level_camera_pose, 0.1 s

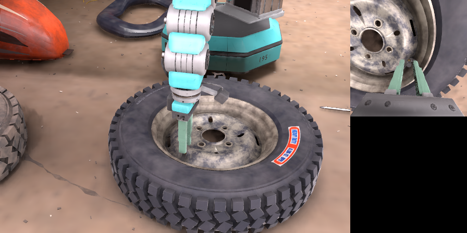R 28 594 743, 0 100 0, -35 0 -94, 23. Camera 714, 0 57 82, 100 -1 0
R507649436500600500465500406023

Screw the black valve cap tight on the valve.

R507648435500600500504500400023
